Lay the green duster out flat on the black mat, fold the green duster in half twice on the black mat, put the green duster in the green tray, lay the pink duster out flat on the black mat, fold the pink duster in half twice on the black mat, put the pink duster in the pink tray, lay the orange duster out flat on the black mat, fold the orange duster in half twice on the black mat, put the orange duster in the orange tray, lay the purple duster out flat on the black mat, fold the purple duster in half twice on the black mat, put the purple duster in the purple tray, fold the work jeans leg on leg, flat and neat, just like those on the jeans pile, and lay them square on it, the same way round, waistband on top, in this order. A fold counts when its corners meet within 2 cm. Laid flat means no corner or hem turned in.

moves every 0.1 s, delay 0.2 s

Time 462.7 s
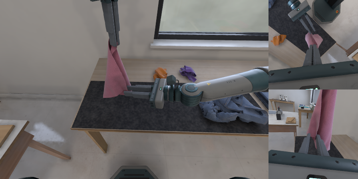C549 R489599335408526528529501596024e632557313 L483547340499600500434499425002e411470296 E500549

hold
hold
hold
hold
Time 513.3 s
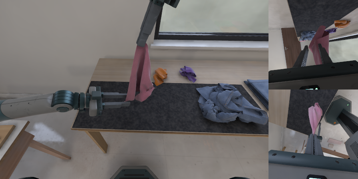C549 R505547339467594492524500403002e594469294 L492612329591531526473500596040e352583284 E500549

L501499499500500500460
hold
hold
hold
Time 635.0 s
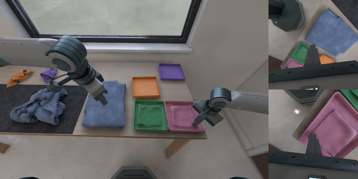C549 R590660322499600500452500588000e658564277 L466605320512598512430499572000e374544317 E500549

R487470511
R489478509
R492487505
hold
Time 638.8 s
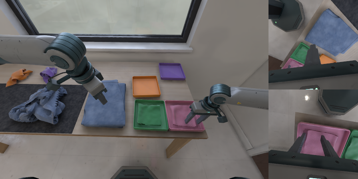C549 R586660323495600499400495501060e657562279 L466603320512598512430499572000e374543317 E500549

R502510498
R500507498
R500504498
hold
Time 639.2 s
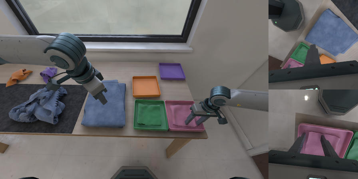C549 R587663323494600499400494501060e657563279 L466603320512598512430499572000e374543317 E500549

R500502499500500501500
hold
hold
hold
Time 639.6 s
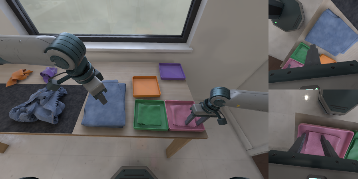C549 R587663323494600500400494501060e657563279 L466603320512598512430499572000e374543317 E500549

R502502498500500500490
R504503498500500500490
hold
hold
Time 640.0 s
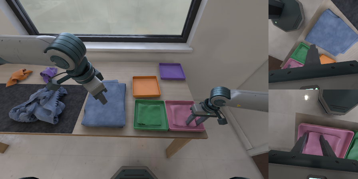C549 R587663323494600500400494501050e657563278 L466603320512598512430499572000e374543317 E500549

R502502498
hold
hold
R500502498500500501505
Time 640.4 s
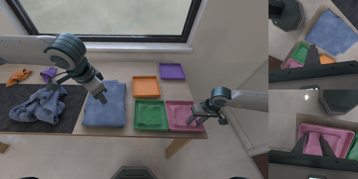C549 R588663323494600500400494501050e658563278 L466603320512598512430499572000e374543317 E500549

hold
hold
R500502498500501500497
hold
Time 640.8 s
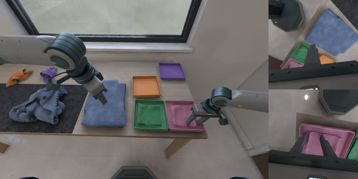C549 R588663323494600500400494501054e658563278 L466603320512598512430499572000e374543317 E500549

hold
R500502498499500501500
hold
hold
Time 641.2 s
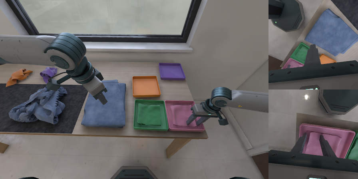C549 R588663323494600500400494502051e658563278 L466603320512598512430499572000e374543317 E500549

hold
R501502498500500500492
R503502498500500499500
hold
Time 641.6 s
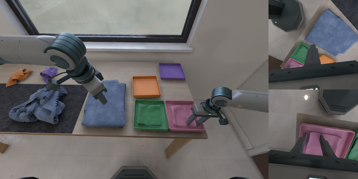C549 R588663323494600500400494502046e658563277 L466603320512598512430499572000e374543317 E500549

hold
hold
hold
hold
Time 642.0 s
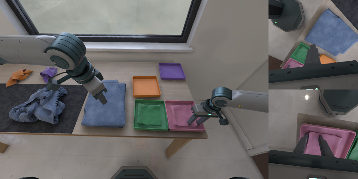C549 R589663323494600500400494502043e658563277 L466603320512598512430499572000e374543317 E500549

R502502498499500500492
R504502498
R504502498
R503502498500500500500
hold
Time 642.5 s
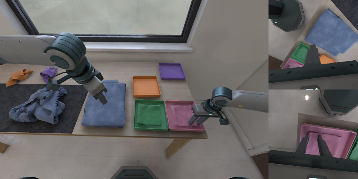C549 R589663323494600500400494502035e658563277 L466603320512598512430499572000e374543317 E500549

hold
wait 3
R501496498
R501489499
R500479502
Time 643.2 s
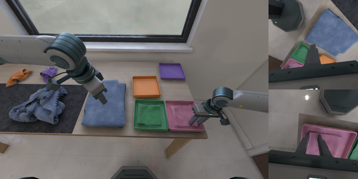C549 R590663323494600500400494501035e658563276 L466603320512598512430499572000e374543317 E500549

R499471504
R498472505
R498478504e499490504
R498486504
